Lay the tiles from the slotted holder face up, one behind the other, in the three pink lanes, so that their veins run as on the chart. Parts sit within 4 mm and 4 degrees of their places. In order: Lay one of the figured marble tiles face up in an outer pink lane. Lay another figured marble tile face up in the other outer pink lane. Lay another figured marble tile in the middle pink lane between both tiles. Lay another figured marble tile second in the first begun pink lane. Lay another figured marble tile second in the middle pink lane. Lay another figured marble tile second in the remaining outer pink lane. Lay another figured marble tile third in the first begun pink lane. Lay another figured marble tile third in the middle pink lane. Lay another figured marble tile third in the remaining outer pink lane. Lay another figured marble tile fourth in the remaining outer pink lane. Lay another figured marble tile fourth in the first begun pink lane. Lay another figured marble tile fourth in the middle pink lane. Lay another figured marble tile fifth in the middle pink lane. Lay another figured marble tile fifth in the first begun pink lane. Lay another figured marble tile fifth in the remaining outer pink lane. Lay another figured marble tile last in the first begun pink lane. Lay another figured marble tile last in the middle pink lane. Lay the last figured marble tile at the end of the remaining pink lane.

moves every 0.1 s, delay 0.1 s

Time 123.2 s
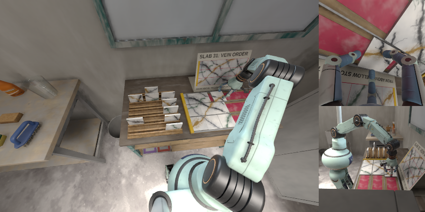C558 R631665382476597497404476488060t500462647i533519646m467519646e602567318 E494557

R493506499
R488503498
R484501498
R482500499
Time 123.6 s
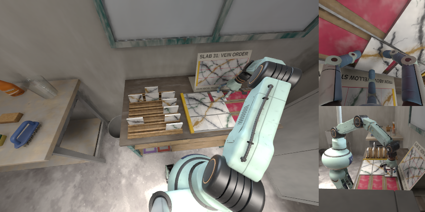C558 R625666381476597497404476489060t500462647i533519646m467519646e600565318 E494557

R483500499
R485500499
R489500499
R493500499
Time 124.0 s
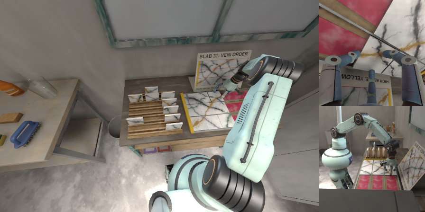C558 R620666381476597497404476489061t500461647i533519646m467519646e597561319 E494557

R497500499
hold
Rt500503499
Rt500504499
R499499500
R501493500
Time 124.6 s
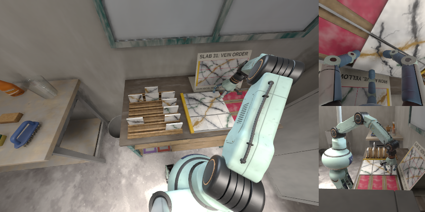C558 R619666381476597497404476489061t500461646i533519646m467519646e596561318 E494557

R502487500t500501500i497498500m503498500
R500487500500501500500t500506499i492495498m508495498
R495490500500502500500t500506499i490495498m510494498
R484489501499505499500t500504501i497499501m502499501
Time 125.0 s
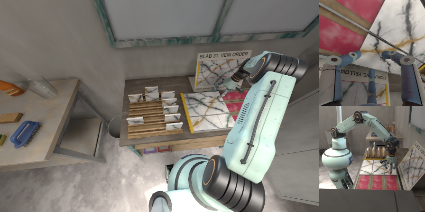C558 R618661381476597497403476491045t500467645i525515645m475515645e595557317 E494557

R471487501498510498500t500503501i498499502m502499502
R455486502496515498500t500503501
R444486503496518497500t500503499i496497499m504498499
R437487504496520496500t500509497i489494496m511494496
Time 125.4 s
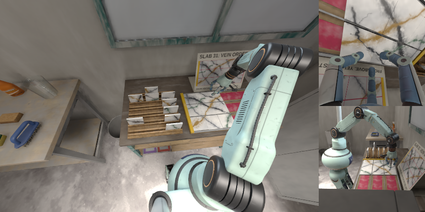C558 R597655382480598498403481515040t500471646i524514646m476514646e584547316 E494557

R436487504496521497500t500501500i501500500m500500499
R436487503496521497500i503502501m497501501
R435487501496522497500m495503502
R435487501497522497500
